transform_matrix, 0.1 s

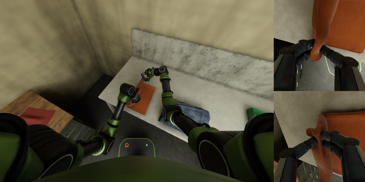R 711 -74 143, 20 38 -90, -38 -82 -43, 3, tips 0 -10 143, 12 11 145, -12 10 144. L 462 37 142, 27 18 -95, -35 -90 -27, 4, tips 0 8 142, 12 -13 146, -12 -13 146. Base. Head 0 57. Camera 104 -1 862, 54 0 -84, 0 -100 0
right matrix: 0.902 -0.380 0.205 0.711 -0.431 -0.819 0.380 -0.074 0.023 -0.431 -0.902 0.143; gripper: 0.003; thumb: 0.000 -0.010 0.143; index: 0.012 0.011 0.145; middle: -0.012 0.010 0.144
left matrix: 0.897 -0.351 0.268 0.462 -0.404 -0.896 0.181 0.037 0.177 -0.271 -0.946 0.142; gripper: 0.004; thumb: 0.000 0.008 0.142; index: 0.012 -0.013 0.146; middle: -0.012 -0.013 0.146
base: 0.000 0.000 0.000
head: -0.001 1.001

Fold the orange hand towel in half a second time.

right matrix: 0.906 -0.365 0.216 0.704 -0.423 -0.810 0.406 -0.091 0.027 -0.459 -0.888 0.124; gripper: 0.000; thumb: 0.000 0.004 0.136; index: 0.012 -0.001 0.140; middle: -0.012 -0.001 0.140
left matrix: 0.897 -0.364 0.253 0.454 -0.418 -0.883 0.212 0.019 0.146 -0.296 -0.944 0.124; gripper: 0.000; thumb: 0.000 -0.005 0.136; index: 0.012 0.002 0.140; middle: -0.012 0.002 0.140
head: 0.002 1.001
